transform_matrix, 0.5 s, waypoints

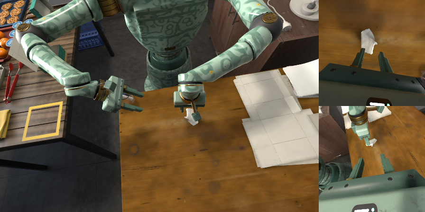R 549 -166 178, 12 76 -64, 99 -17 -1, 48. L 557 16 56, -1 1 -100, -17 -99 -1, 40. Camera 834 -72 713, -43 -4 -90, 13 99 -11
right matrix: 0.111 0.986 0.123 0.549 0.632 -0.166 0.757 -0.166 0.767 -0.006 -0.641 0.178; gripper: 0.048
left matrix: 0.985 -0.170 -0.014 0.557 -0.170 -0.985 0.012 0.016 -0.016 -0.010 -1.000 0.056; gripper: 0.040

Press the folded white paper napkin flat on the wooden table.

right matrix: 0.111 0.986 0.123 0.549 0.632 -0.165 0.757 -0.166 0.767 -0.006 -0.642 0.178
left matrix: 0.985 -0.171 -0.010 0.553 -0.171 -0.985 0.011 0.034 -0.011 -0.009 -1.000 0.092; gripper: 0.074
